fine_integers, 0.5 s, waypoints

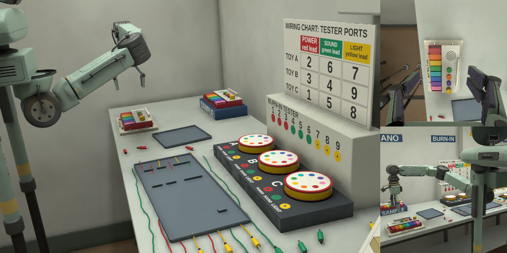R 539 471 167, 0 0 -100, 100 0 0, 100. Base. Camera 420 -1267 522, 20 93 -31, 97 -24 -9
53905,47060,16655,-22166,-22257,41,9999,0,0,0

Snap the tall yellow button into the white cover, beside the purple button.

done
